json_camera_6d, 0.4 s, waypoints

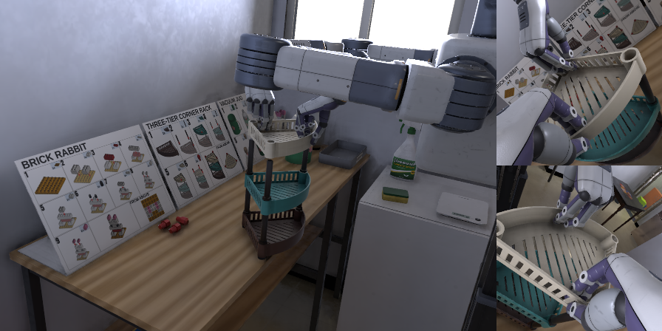R 41 -114 1228, -7 93 37, 26 37 -89, 0, tips 17 40 124, 27 53 126, 8 52 126, -10 43 56, -22 41 51. L 166 -69 1135, -7 93 36, 87 24 -43, 0, tips 14 -41 124, 23 -54 126, 5 -54 125, -10 -43 56, -22 -42 51. Camera 659, 6 -93 -36
{"right": {"position": [0.041, -0.114, 1.228], "rotation": [0.962, -0.031, 0.272, 0.264, 0.371, -0.890], "gripper": 0.000, "thumb": [0.017, 0.040, 0.124], "index": [0.027, 0.053, 0.126], "middle": [0.008, 0.052, 0.126], "ring": [-0.010, 0.043, 0.056], "little": [-0.022, 0.041, 0.051]}, "left": {"position": [0.166, -0.069, 1.135], "rotation": [0.489, -0.285, 0.824, 0.869, 0.235, -0.435], "gripper": 0.000, "thumb": [0.014, -0.041, 0.124], "index": [0.023, -0.054, 0.126], "middle": [0.005, -0.054, 0.125], "ring": [-0.010, -0.043, 0.056], "little": [-0.022, -0.042, 0.051]}}

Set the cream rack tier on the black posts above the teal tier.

{"right": {"position": [0.041, -0.103, 1.232], "rotation": [0.954, -0.010, 0.301, 0.285, 0.349, -0.893], "gripper": 0.000, "thumb": [0.017, 0.074, 0.106], "index": [0.021, 0.038, 0.119], "middle": [0.004, 0.036, 0.116], "ring": [-0.011, 0.043, 0.055], "little": [-0.021, 0.041, 0.051]}, "left": {"position": [0.168, -0.058, 1.141], "rotation": [0.473, -0.251, 0.845, 0.876, 0.238, -0.419], "gripper": 0.000, "thumb": [0.018, -0.076, 0.105], "index": [0.019, -0.033, 0.116], "middle": [0.005, -0.039, 0.115], "ring": [-0.010, -0.043, 0.056], "little": [-0.021, -0.041, 0.052]}}
